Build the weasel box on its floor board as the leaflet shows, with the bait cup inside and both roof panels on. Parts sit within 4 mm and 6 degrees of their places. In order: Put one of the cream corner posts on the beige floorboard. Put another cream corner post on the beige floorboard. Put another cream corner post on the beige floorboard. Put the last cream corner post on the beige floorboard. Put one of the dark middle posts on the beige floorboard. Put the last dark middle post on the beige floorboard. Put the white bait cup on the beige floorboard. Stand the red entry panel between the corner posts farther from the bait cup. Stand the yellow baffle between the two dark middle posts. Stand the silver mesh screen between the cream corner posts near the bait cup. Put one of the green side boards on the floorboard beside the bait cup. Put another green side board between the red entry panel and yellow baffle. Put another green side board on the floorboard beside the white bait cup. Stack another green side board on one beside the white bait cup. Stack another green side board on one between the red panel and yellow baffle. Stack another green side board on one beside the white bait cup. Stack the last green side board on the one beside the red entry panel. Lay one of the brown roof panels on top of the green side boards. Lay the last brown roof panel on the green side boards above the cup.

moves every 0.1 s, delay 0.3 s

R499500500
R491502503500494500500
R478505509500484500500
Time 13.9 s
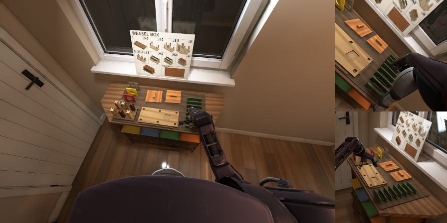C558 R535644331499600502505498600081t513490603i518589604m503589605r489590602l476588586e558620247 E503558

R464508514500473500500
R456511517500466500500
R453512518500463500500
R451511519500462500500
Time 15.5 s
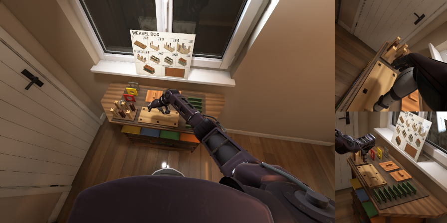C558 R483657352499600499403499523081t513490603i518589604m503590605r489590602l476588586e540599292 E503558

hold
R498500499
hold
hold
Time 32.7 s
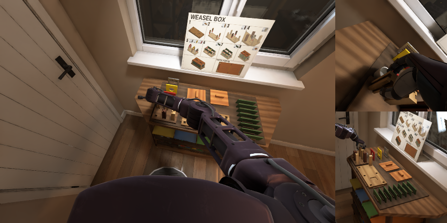C558 R487650368499600502523498597034t513516605i520563605m505563605r492534555l482533550e530585302 E503558

Rt500505500i500494500m500495500
Rt500500499m500494500
Rt501505498i500498499m500498499
Rt501509498i499498499r500500498l500500498
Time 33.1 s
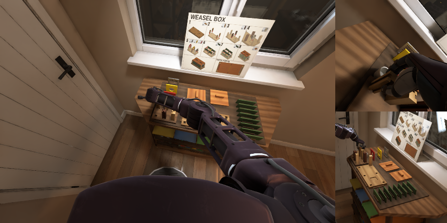C558 R487650368499600502523498597021t512522605i520556606m505557606r492534555l482533550e530585302 E503558

R500498499
R500489499i499497499m500498499r500500497
R500477500i500496499m500496499l500500498
R500465500e515485510
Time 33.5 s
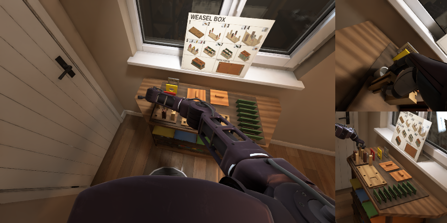C558 R487650368499600502523498597020t513522605i520554606m505554606r492534555l482533550e530585302 E503558

R503457500r500500498l500500498e519476514
R507450498e524467517
R513448496e529459518
R525455494t500507498r500501499l500501499e537456515
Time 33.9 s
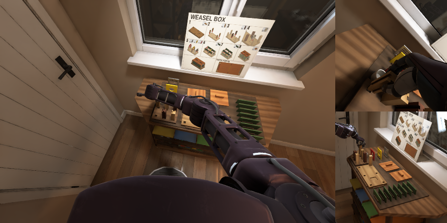C558 R487642368499600502523498597019t513524605i520555606m505555606r492534552l482533547e534582305 E503558

R538466492e544456510
R549480490e550461503
R555491489e552473495
R558497489e553486488
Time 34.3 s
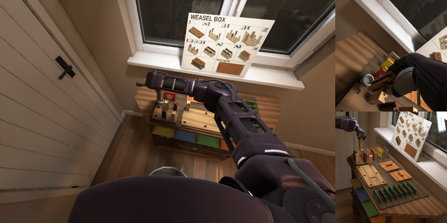C558 R492623367499600503523498597019t513524605i520555606m505555606r492534551l482533546e546568311 E503558

R558499489e552493483
R555501488e549494480
R553501487
R553501487
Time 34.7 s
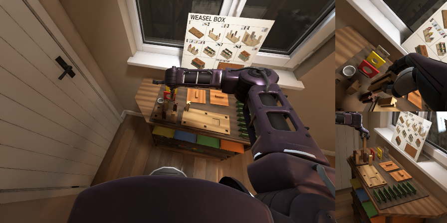C558 R513618363499600502523498597019t513524604i520555606m505555606r492535550l482534545e566557310 E503558

R554501488
R555502490e539493470
R556502491
R556501490
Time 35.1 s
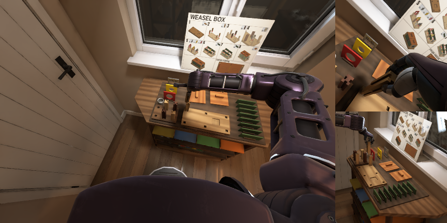C558 R535618359499600502523498597019t513524604i520555606m505555606r492535550l482534545e585555301 E503558

R555501489
R556501489
R556500489e524492466
R555500489
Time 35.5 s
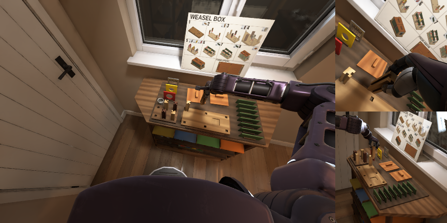C558 R558619355499600502523498597019t513524604i520555606m505555606r492535550l482534545e600553288 E503558

R554501489
R551508489
R546518490
R533533493
